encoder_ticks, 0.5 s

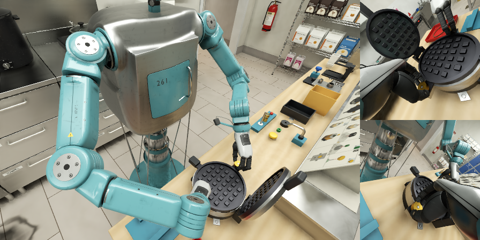R joints 55 36 -63 76 100 -76 -83, 440 -155 889, -2 5 -100, -34 94 6, 22, tips 16 27 124, 21 63 125, 4 65 125. L joints 34 32 -57 111 21 -65 34, 444 79 889, 5 -2 -100, -87 49 -6, 22, tips 16 -27 124, 21 -64 125, 4 -65 125. Torso joints 380. Base. Camera 578 -393 1495, -53 52 -67, 68 73 4
2668,2452,1327,2914,3180,1187,1107,22,16,27,124,21,63,125,4,65,125,2440,2409,1394,3309,2283,1310,2435,22,16,-27,124,21,-64,125,4,-65,125,380,0,0,2048

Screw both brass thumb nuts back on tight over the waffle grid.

2497,2589,1393,3238,2749,1515,1918,5,17,50,116,20,49,120,4,56,122,2647,2454,1265,3084,2982,1459,1592,6,15,-48,118,20,-54,121,4,-58,122,380,0,0,2048
